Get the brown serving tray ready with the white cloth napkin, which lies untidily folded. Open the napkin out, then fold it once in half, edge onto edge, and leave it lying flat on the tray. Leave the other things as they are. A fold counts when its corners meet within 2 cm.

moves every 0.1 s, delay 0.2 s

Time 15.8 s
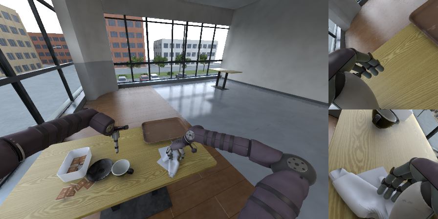C528 R522658376500600500401500513045t515512640i521572641m504571640r487572636l472575621e607586307 L428626375500600500535500406114t515524637i521391641m504391641r487390636l472389618e406556265

R496488504500525499500e479461482
R496493504500525500500e474460483
R496497504500525500500e469459484
R496498504501525500500
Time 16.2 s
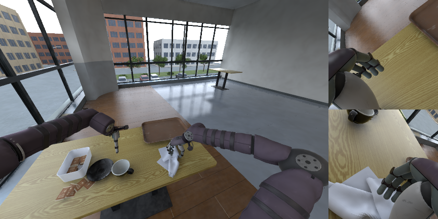C528 R521652377501600499406501535045t515512640i521572641m504571640r487572636l472575621e602574301 L428626375500600500535500406114t515524637i521391641m504391641r487390636l472389618e406556265

R496499504501525500500
R496500504501525500500
R496499505500524500500
R496499505500524499500
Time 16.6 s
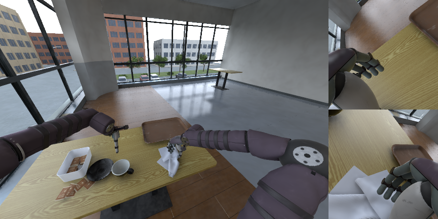C528 R520652379500600499422501563045t515512640i521572641m504571640r487572636l472575621e591560296 L428626375500600500535500406114t515524637i521391641m504391641r487390636l472389618e406556265

R496498506501525500500
R496498505501525500500
R495497504501525500500
R495498504501525500500
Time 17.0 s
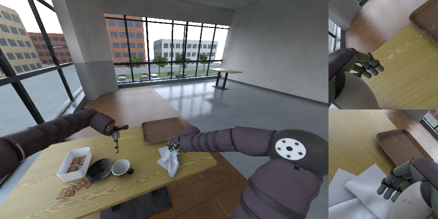C528 R519652381501600498440502580045t515512640i521572641m504571640r487572636l472575621e575549292 L429626375500600500535500406114t515524637i521391641m504391641r487390636l472389618e406556265

R495498506501525500500
R495499507501525500500
R495499507501525500500
R495499507501525500500
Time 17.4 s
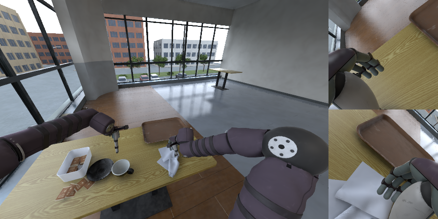C528 R517652383501600499468502595045t515512640i521572641m504571640r487572636l472575621e571547292 L429626375500600500535500406114t515524637i521391641m504391641r487390636l472389618e406556265

R495499507501525500500
R494499507501525500500
R494500507500525500500
R494500506500525500500
